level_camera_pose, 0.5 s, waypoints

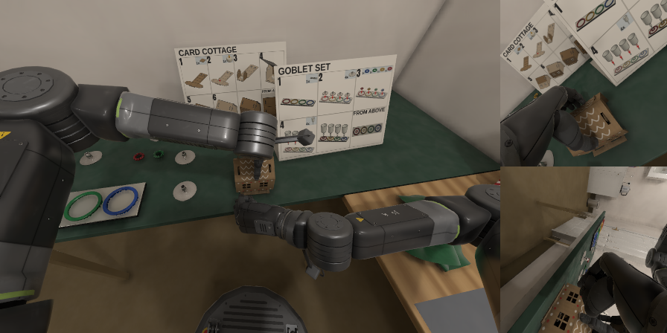R -10 419 221, -21 50 84, -96 5 -27, 0, tips 21 44 80, 17 48 125, 6 43 74, -10 40 66, -22 39 59. L 10 389 335, -1 100 1, 10 1 -99, 72, tips 15 -3 124, 21 -90 125, 4 -90 125, -12 -92 122, -28 -93 108. Base. Head 3 40. Camera 471, -1 77 64, 100 1 0
R498605305479550584404505473000t500500500i500500500m500500500r500500500l500500500 L503597334499600501510501401072t500500500i500500500m500500500r500500500l500500500 B500500500 E500500

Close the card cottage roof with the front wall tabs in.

Ri500501501 L491584335499600504494504400096t500515499i500484499m500483500r500485500l499488494
